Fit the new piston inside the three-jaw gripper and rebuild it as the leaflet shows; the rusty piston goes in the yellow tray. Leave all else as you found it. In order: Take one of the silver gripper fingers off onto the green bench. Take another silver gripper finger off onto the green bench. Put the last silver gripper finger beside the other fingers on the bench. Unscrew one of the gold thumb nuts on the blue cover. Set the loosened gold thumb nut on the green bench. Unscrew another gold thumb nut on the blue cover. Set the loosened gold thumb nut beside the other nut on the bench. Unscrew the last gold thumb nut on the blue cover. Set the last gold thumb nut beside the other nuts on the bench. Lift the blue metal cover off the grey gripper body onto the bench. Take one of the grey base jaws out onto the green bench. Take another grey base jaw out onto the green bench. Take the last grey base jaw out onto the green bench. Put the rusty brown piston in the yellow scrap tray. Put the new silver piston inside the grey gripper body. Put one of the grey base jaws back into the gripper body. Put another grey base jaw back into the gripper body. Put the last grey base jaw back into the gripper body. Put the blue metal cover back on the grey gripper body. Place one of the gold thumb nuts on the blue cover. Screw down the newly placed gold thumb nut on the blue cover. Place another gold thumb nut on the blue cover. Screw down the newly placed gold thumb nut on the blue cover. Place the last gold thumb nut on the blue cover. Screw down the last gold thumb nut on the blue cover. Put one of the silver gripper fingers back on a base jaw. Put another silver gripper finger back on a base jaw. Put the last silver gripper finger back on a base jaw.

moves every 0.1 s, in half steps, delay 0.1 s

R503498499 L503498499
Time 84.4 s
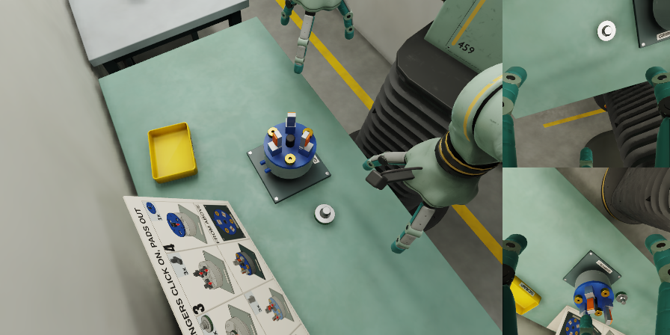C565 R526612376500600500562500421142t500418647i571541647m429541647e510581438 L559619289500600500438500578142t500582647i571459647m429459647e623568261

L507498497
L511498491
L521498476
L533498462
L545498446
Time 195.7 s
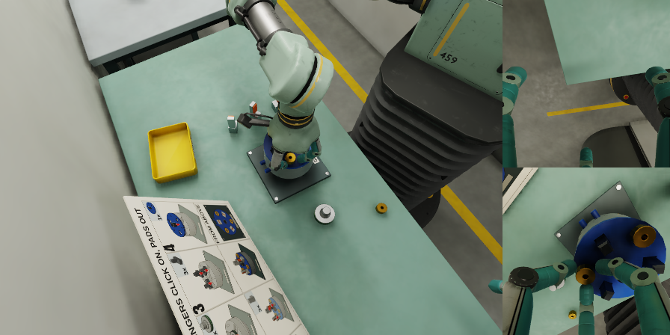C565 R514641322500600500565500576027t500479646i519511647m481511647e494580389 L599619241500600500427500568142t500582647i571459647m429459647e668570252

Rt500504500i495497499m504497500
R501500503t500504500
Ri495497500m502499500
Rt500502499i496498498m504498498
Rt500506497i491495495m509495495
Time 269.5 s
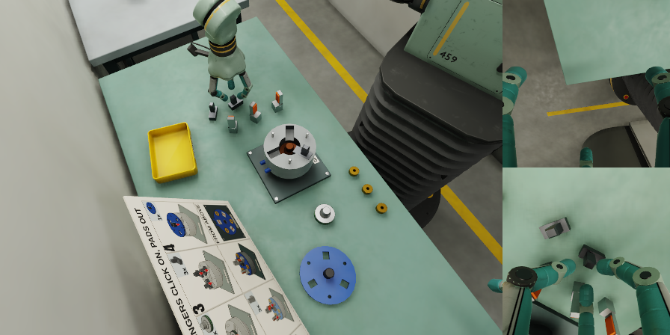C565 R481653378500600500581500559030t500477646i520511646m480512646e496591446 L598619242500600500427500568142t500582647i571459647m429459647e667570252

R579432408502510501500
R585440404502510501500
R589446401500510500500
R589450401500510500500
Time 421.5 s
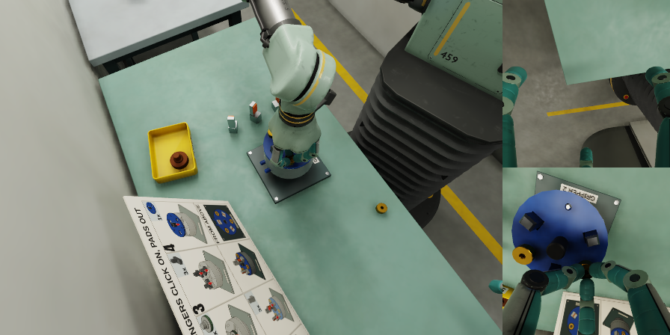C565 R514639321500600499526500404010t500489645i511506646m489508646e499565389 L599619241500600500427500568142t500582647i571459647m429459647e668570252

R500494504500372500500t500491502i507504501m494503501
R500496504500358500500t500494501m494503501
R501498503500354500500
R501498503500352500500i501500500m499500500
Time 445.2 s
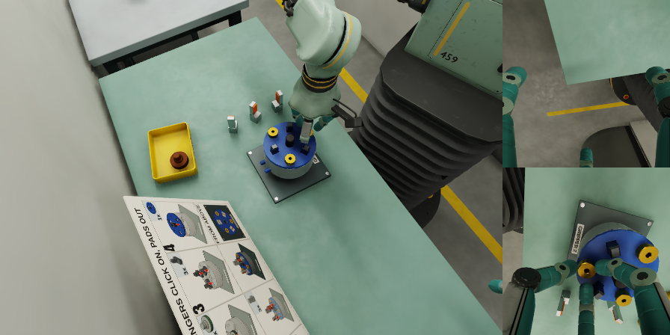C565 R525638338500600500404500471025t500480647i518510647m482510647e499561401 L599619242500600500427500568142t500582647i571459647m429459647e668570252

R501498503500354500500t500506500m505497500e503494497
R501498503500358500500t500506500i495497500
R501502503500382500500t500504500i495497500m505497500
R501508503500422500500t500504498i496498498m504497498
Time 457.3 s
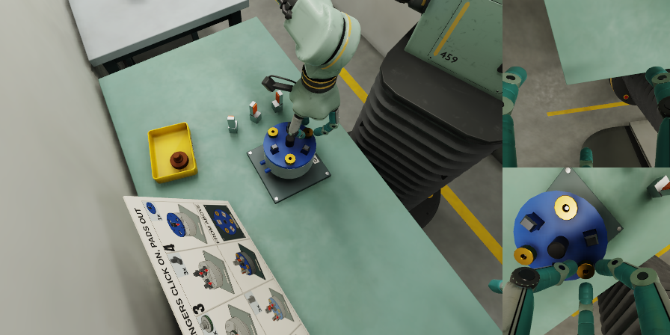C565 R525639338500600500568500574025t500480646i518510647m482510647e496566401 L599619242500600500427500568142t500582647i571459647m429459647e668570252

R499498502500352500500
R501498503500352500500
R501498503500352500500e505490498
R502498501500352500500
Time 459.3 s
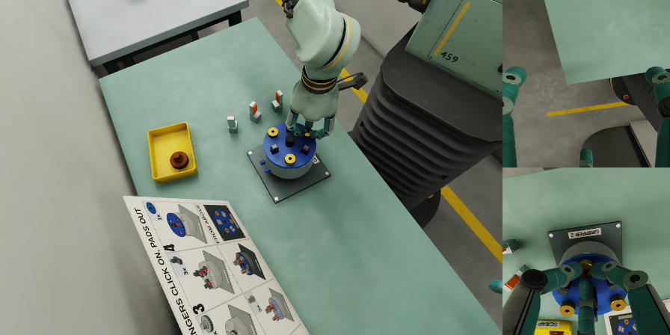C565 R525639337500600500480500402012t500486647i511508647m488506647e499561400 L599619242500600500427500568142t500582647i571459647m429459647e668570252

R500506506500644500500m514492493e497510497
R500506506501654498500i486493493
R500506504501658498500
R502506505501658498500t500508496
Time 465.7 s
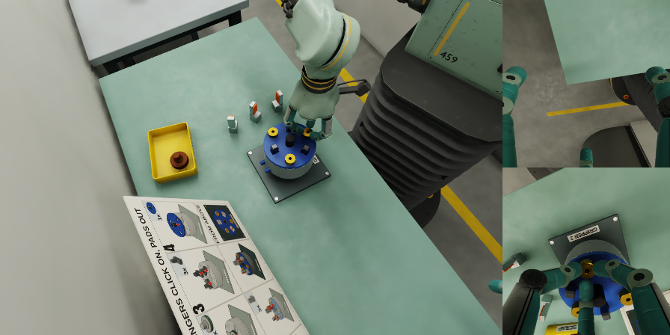C565 R525639338500600500467500406015t500486647i515509647m487507647e498562401 L599619242500600500427500568142t500582647i571459647m429459647e668570252

R501506503500566500500t500507497i492495496m508496496e498504495
R501506503500618500500t500508496i492495495m510496495
R501506503500644500500i491495495m510495494
R501506503500652500500t500508496i490495494m511494494
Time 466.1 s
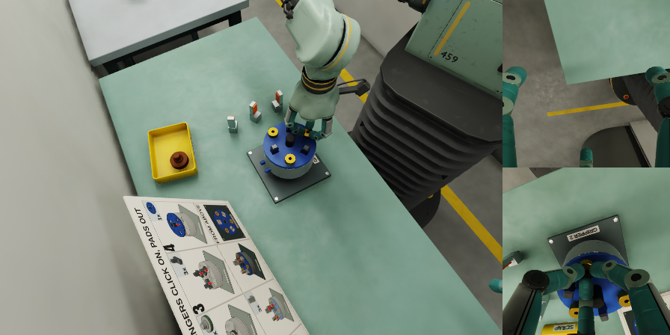C565 R525639338500600500455500411010t500489646i513506646m489506646e498562400 L599619242500600500427500568142t500582647i571459647m429459647e667570252

R501506503499656497500i488494494m512493494
R501506503498658499500t500509496m513493493e496512499
R501506503498658499500t500510495i486493493m514492492
R501506503500658500500t500511495i485493492
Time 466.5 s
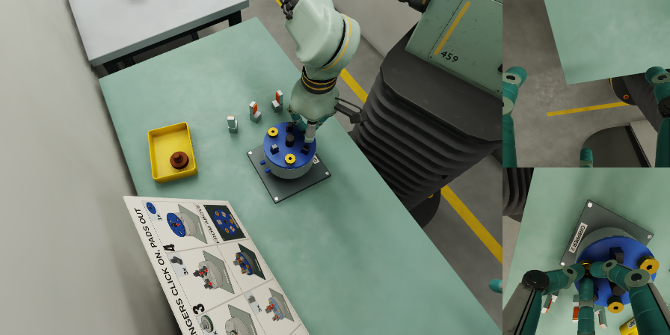C565 R525639338500600500404500472009t500489646i513506646m489506646e497564401 L599619242500600500427500568142t500582647i571459647m429459647e667570252

R499506502501658498500t500512494i484492491m516491491
R499506502501658498500
R499506502500658500500
R499506502500658500500e495510496
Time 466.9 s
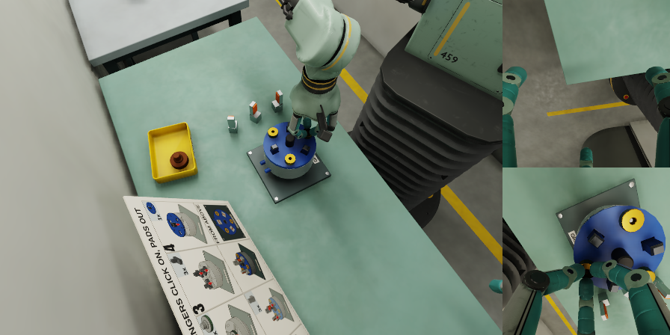C565 R525639338500600500415500552009t500489646i513506646m489506646e497565401 L599619242500600500427500568142t500582647i571459647m429459647e667570252

R499506502500658500500
R499506502500658500500
R499506504500658500500
R499506504500658500500
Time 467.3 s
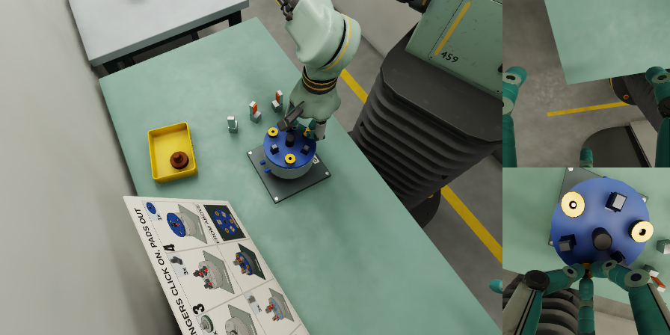C565 R525639338500600500481500598009t500489646i513506646m489506646e496566401 L599619242500600500427500568142t500582647i571459647m429459647e667570252

R499506504500658500500
R499506504500658500500e495514496
R499506504500658500500
R499506504500658500500
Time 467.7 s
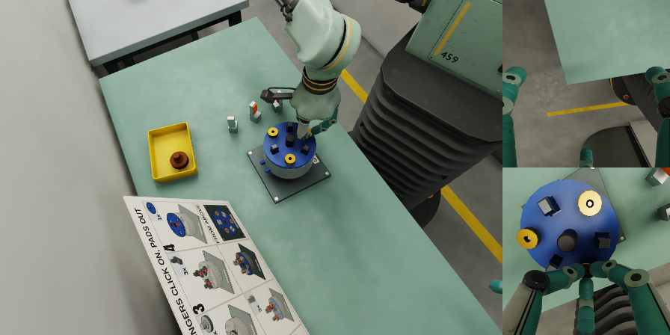C565 R525639337500600500560500580009t500489646i513506646m489506646e496568401 L599619241500600500427500568142t500582647i571459647m429459647e667570252

R499506504500658500500
R498506506501658498500
R498506506501658498500t500511494i484494491m514491491
R500506506501658498500t500510495i485495492m512491492e494516498
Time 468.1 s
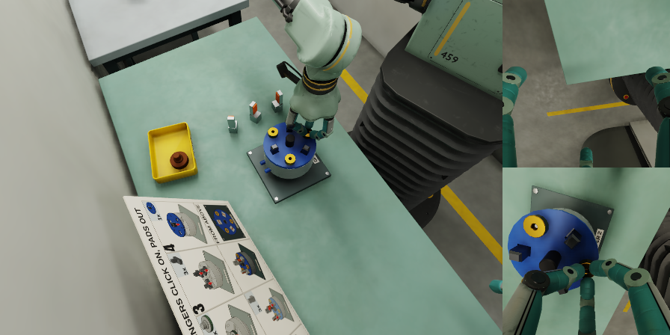C565 R525639337500600499600500510009t500489646i514505646m490508646e495570401 L599619241500600500427500568142t500582647i571459647m429459647e667570252

R500506506501660498500
R502506507501660498500
R502506505501652498500
R502506505501612498500
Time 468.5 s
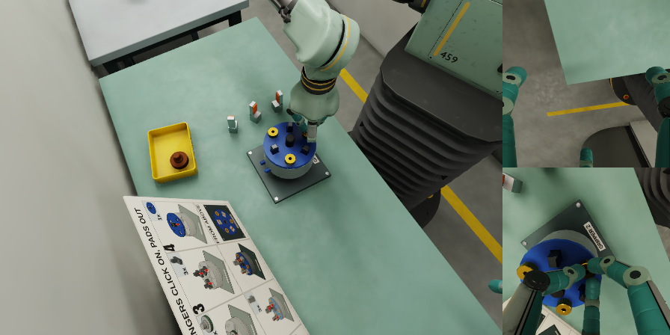C565 R524639337500600499574500433011t500490646i516501646m494514646e494572401 L599619242500600500427500568142t500582647i571459647m429459647e667570252

R503504503500568500500
Rt500508496i484501494m505483494
R504504501
Rt500507497i485503495m503483495
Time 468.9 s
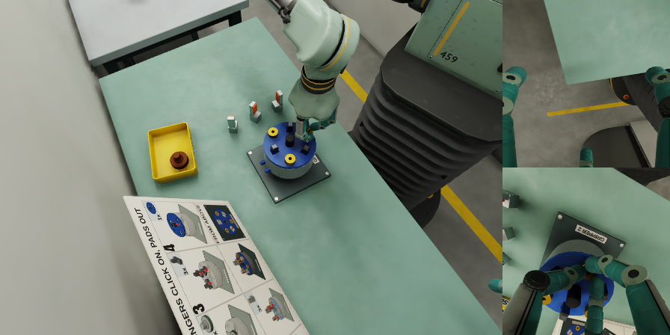C565 R524640338499600500535500406012t500491645i516498645m498517645e493574401 L599619242500600500427500568142t500582647i571459647m429459647e667570252

Ri486503495
Rt500506497i487501495m503486495
R502502501t500502499i491503497m500488497
R502498501t500495501i497507500m493492500
Rt500490501i502510501m487495501
R502494501t500489502i504511502m486496502
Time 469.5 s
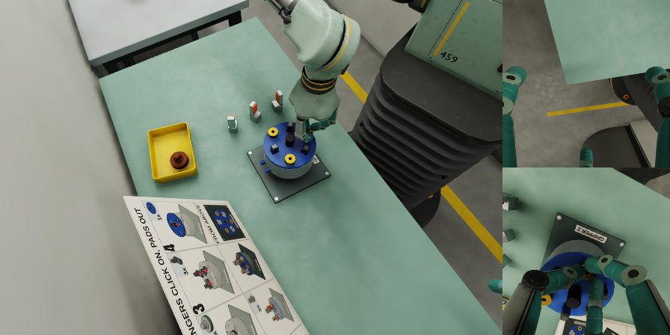C565 R525639338499600500534500406013t500487645i515502645m493513645e493574400 L599619241500600500427500568142t500582647i571459647m429459647e668570252

R500484504t500490502i503509502m488497502
R500470506500500500500t500495501i503505501m493500501
R490456515500488500500t500492500i506506500m492502500
R476452529500472500500m494503500
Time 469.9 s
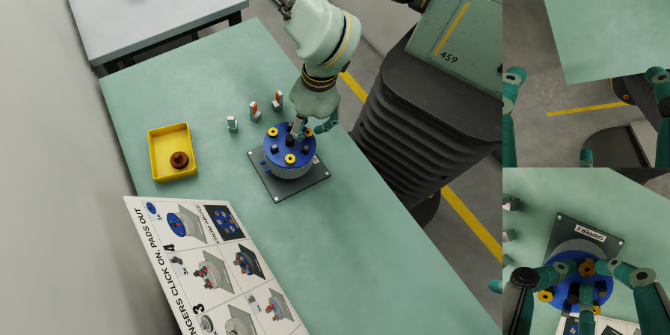C565 R524636338500600500534500406029t500477647i519511647m481511647e494572402 L599619242500600500427500568142t500582647i571459647m429459647e668570252

R454466553500450500500
R433488575500432500500t500499500
R419510591500420500500
R414524598500414500500
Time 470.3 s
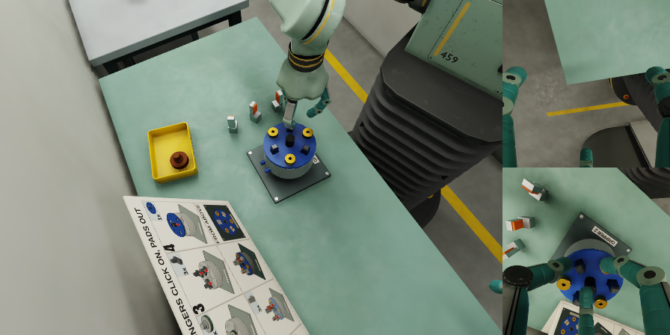C565 R515633348500600499561500421039t500473647i524514647m476514647e493572415 L599619241500600500427500568142t500582647i571459647m429459647e668570252

R414534598502412501500
R417540595502412501500e507530605
R421548590502412501500
R426556583499416502500
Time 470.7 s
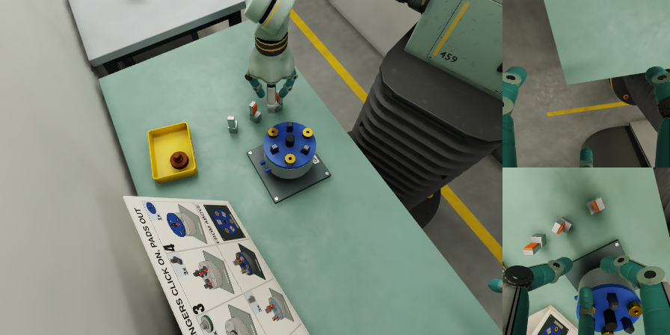C565 R503638361500600500588500452039t500473647i524514647m476514647e494576429 L598619242500600500427500568142t500582647i571459647m429459647e668570252

R444560564499428502500
R462558545499444502500
R480540525502464501500
hold
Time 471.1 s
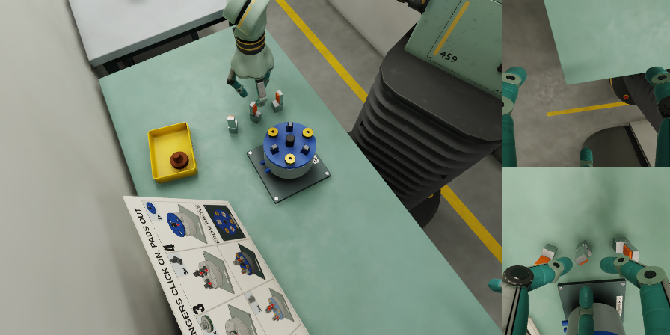C565 R494648371500600499600500490039t500473647i524514647m476514647e495583441 L598619242500600500427500568142t500582647i571459647m429459647e667570252

R499506504
hold
hold
hold
hold
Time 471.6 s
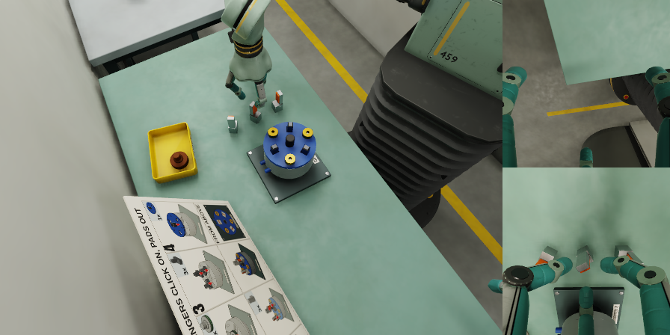C565 R494649371500600500600500494039t500473647i524514647m476514647e495583441 L598619242500600500427500568142t500582647i571459647m429459647e667570252

hold
R504498500
hold
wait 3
R502510501500502500500
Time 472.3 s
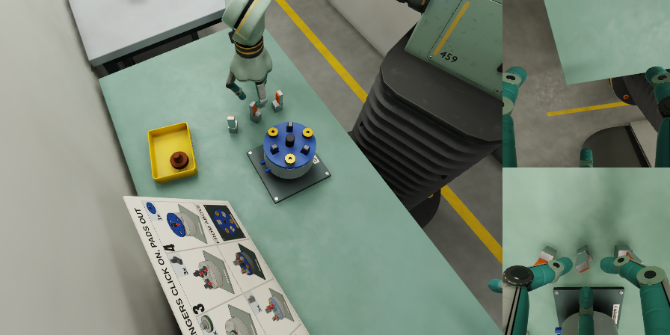C565 R494650371500600500600500493039t500473647i524514647m476514647e495583441 L598619242500600500427500568142t500582647i571459647m429459647e667570252

R502524501499504502500
R502542501
R502552501
R502550501
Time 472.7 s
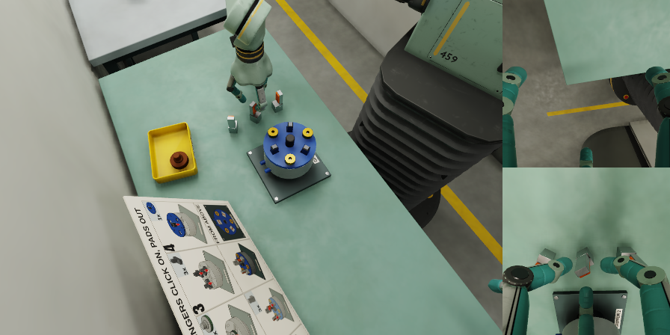C565 R494654371500600500600500492039t500473647i524514647m476514647e495585441 L598619242500600500427500568142t500582647i571459647m429459647e667570252

R502540501
R502524501
hold
hold
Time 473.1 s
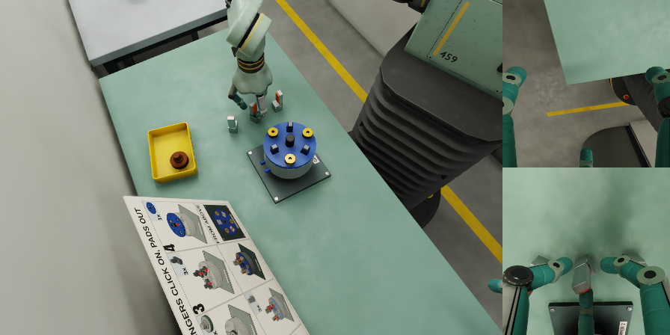C565 R494660371500600500600500492039t500473647i524514647m476514647e494588440 L598619242500600500427500568142t500582647i571459647m429459647e667570252

Rt500504500i496498500m504498500
Rt500512500i490494500m510494500
Rt500512500i490494500m510494500
Rt500512500i489494500m511494500
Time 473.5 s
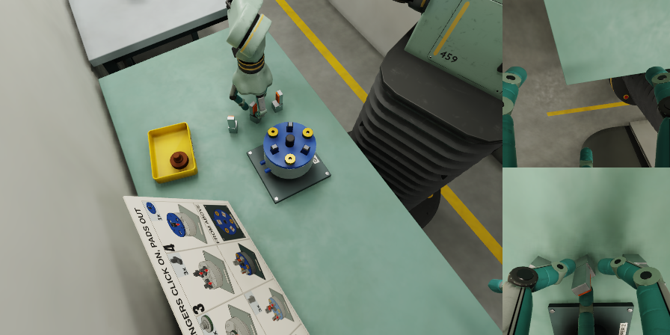C565 R494661371500600500600500492026t500480647i519511647m482511647e494588440 L598619242500600500427500568142t500582647i571459647m429459647e667570252

Rt500503499i496497498m505497498
Rt500507496i490494494m510494494
Rt500513493i485491490m517489489
Rt500516491i484491489m518488487
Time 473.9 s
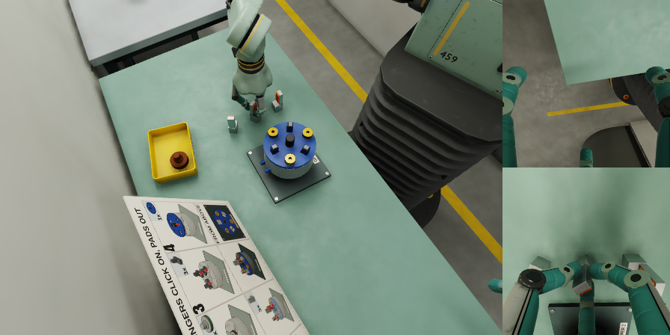C565 R494661371500600500600500492011t500486646i509505644m488508646e494588440 L598619242500600500427500568142t500582647i571459647m429459647e667570252

Rt500513494i490494494m514489491
Rt500510495i494496496m510491493
Ri494496497m510490494
hold
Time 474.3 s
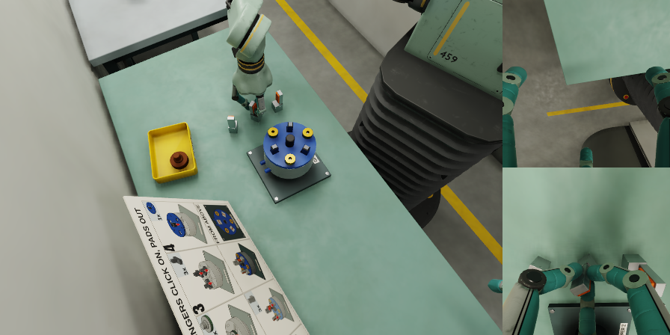C565 R494661371500600500600500492009t500486646i508505643m489508645e494588440 L598619242500600500427500568142t500582647i571459647m429459647e667570252

Rm509490494
hold
hold
R502482501m509489493
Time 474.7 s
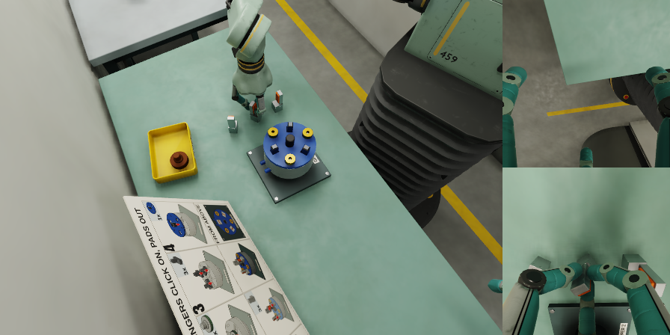C565 R494661371500600500600500492009t500486646i508505644m489508646e494588440 L598619242500600500427500568142t500582647i571459647m429459647e667570252

R502464501
R505434498
R510410491500502500500e505458491
R521390474e504444474
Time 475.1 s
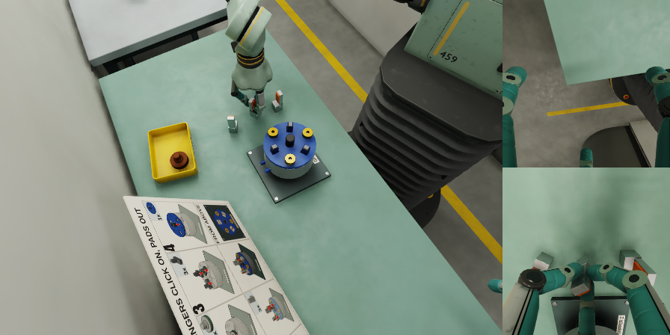C565 R494655371499600500600501492009t500486646i508505644m488508646e494586441 L598619242500600500427500568142t500582647i571459647m429459647e667570252

R534380455e503430452
R549384433501502498500m509488493
R559392417501504498500
R568406404
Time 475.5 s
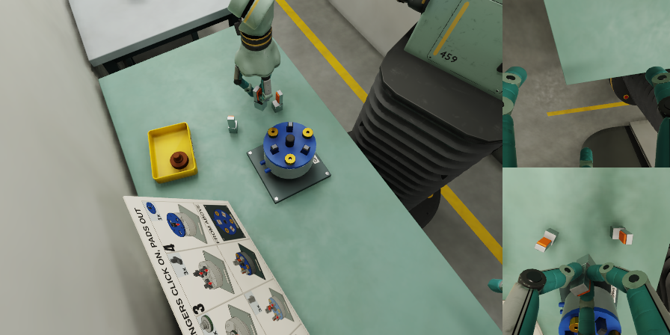C565 R499637364500600500600500490009t500486646i508505644m488507646e495577436 L598619242500600500427500568142t500582647i571459647m429459647e667570252

R575420398500504500500
R579432393
R580446389
R581462387500502500500
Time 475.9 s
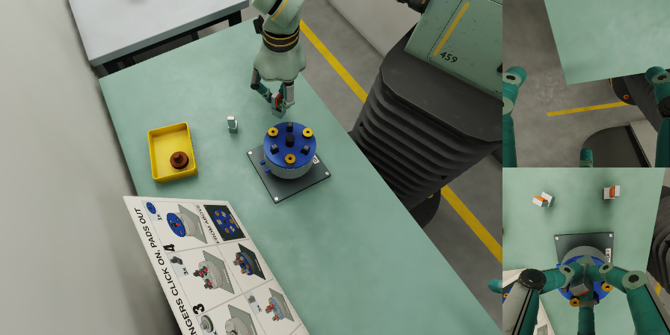C565 R510625347500600500599500489009t500486646i508505643m488507646e496567419 L598619242500600500427500568142t500582647i571459647m429459647e667570252

R578482390e523472372
R561508416498504499500e516490399
R542528445t500511494i496496497m509488493
R522528476t500512493i495495496m510487492
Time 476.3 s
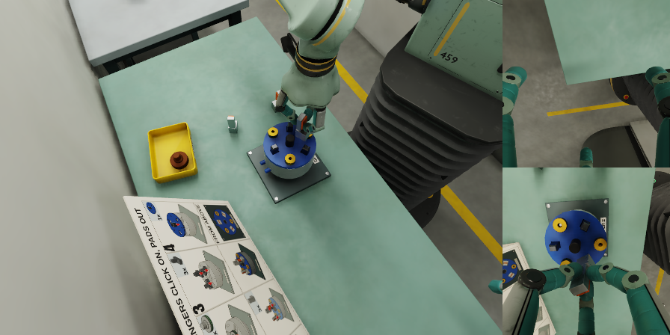C565 R521623331499600500599501487009t500486646i508505643m488507646e499561399 L599619241500600500427500568142t500582647i571459647m429459647e667570252

R509518493498500499500t500512494i496496497m509488493
hold
hold
hold
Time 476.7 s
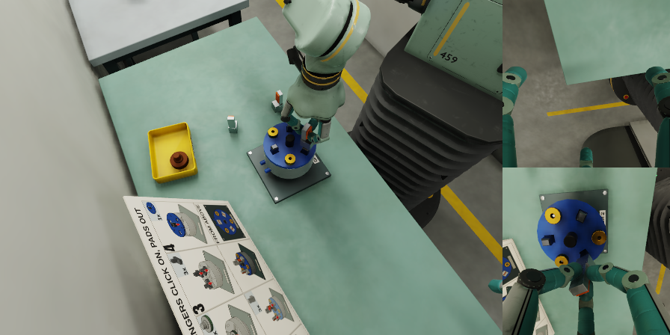C565 R523626329500600500599500487009t500485646i508504643m488507646e499563395 L599619242500600500427500568142t500582647i571459647m429459647e668570252

hold
R501500503497496503500
R501502503493494506500
R503504503492490510500
R503506503492490510500i497497498m508487493
R503506503495492509500
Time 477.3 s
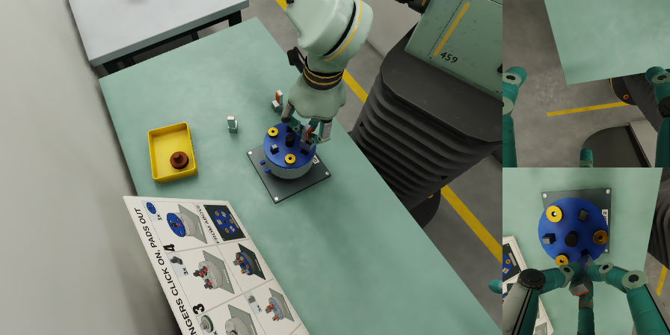C565 R523627329497600497599502489009t500485646i508504643m488507646e499563396 L599619241500600500427500568142t500582647i571459647m429459647e668570252

R501508503
R499510502
R499510502
R501512503
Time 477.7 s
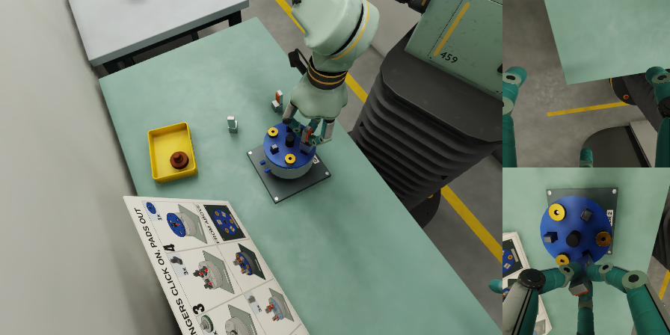C565 R523628329494600495600506493009t500485646i508504643m487506646e498563396 L599619242500600500427500568142t500582647i571459647m429459647e668570252

R501512503
R501514503
R501514503t500513493i498497498m509488493
R501514503
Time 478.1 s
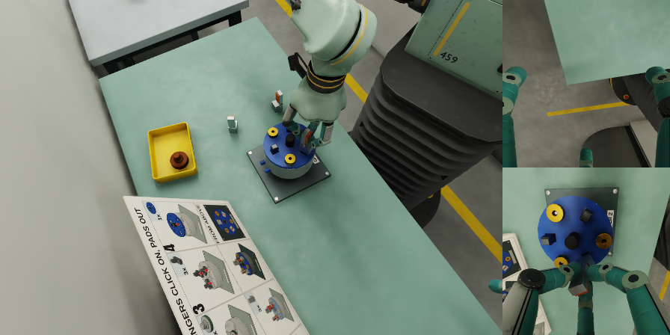C565 R523631329494600495600506493009t500485646i508504643m487506646e498565396 L599619242500600500427500568142t500582647i571459647m429459647e667570252

R501512503
R501510503
R501508503
R501506503
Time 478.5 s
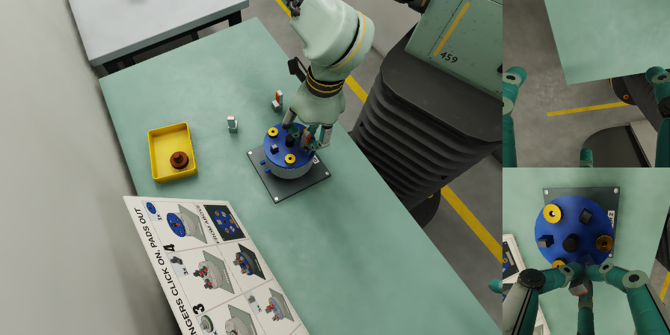C565 R523633329494600495600506493009t500486646i508504643m487506646e497566395 L599619242500600500427500568142t500582647i571459647m429459647e667570252

R501506503
Ri499496499
R499506502t499514493i498496499m510488492
R499508502t499515492i496495497m512486491
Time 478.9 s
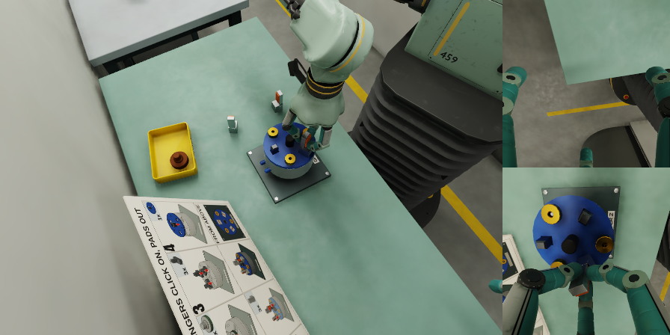C565 R523634329494600495600506493009t500486646i508504643m487506646e497566395 L599619242500600500427500568142t500582647i571459647m429459647e667570252

R499508502t499517491i493494495m514485489
R501508503t499516491i492494495m514484489
Rt499516492
Rt499516492
hold
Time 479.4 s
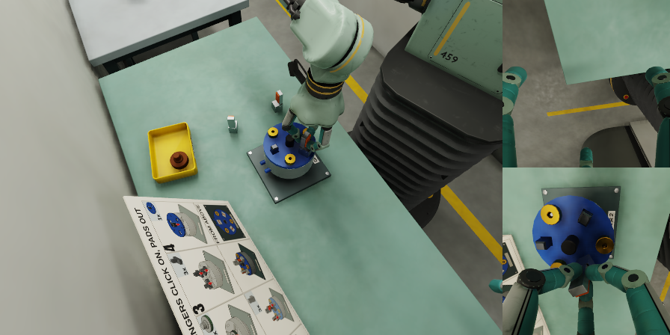C565 R523634329494600495600506493008t500486646i508503643m488506645e497567395 L599619242500600500427500568142t500582647i571459647m429459647e667570252

R499498502
hold
hold
hold
R501500503i493496496
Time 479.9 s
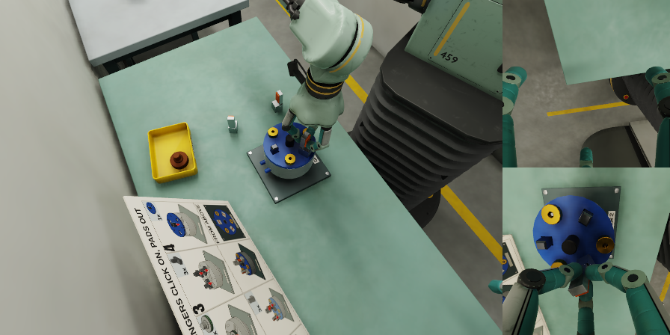C565 R523634329494600495600506493008t500486646i508503643m488506645e497567395 L599619241500600500427500568142t500582647i571459647m429459647e667570252

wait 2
R502498501
hold
R501496503t499516491m514483488
hold
Rt499514492i496497497m512485490
Rt499512494i499499500m509488493
Rt499512494
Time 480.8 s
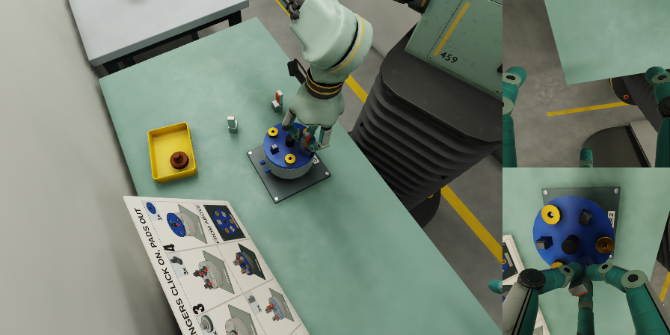C565 R523634329494600495600506493009t500486646i508503643m488506645e497567395 L599619241500600500427500568142t500582647i571459647m429459647e667570252

Rt499514493m510488493
Rt499514493
hold
Rt500507496i499499499m506493496
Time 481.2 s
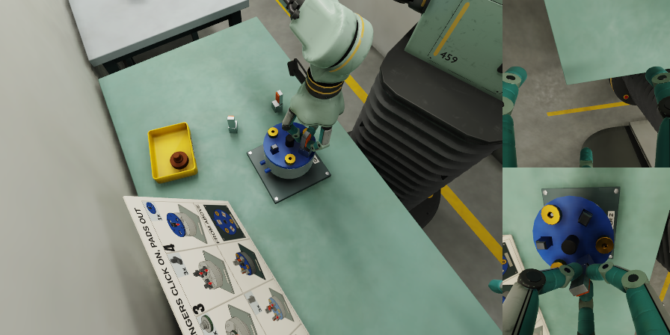C565 R523634329494600495600506493009t500486646i509504644m487507646e497567395 L599619242500600500427500568142t500582647i571459647m429459647e668570252

Rt500501500i500499500m501499500
Rt500498500i501501500m499500500
Rt500497500i503501500m498501500
Rt500497499i504502500m497501499
Rt500493500i508505501m493503500
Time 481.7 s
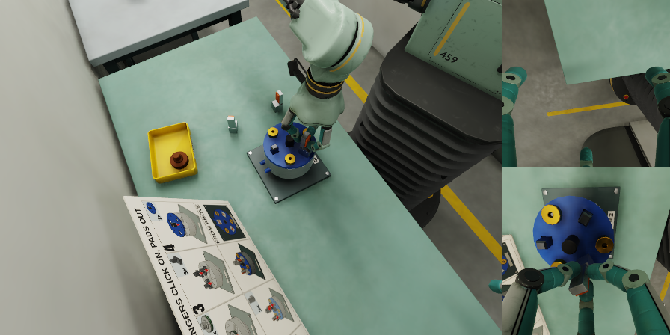C565 R523634329494600495600506493013t500483646i510504644m486508646e497566395 L599619242500600500427500568142t500582647i571459647m429459647e668570252

Rt500491500i510507501m492504500
Rt500494501i509506502m494504501
Ri506505502
Rt500499500
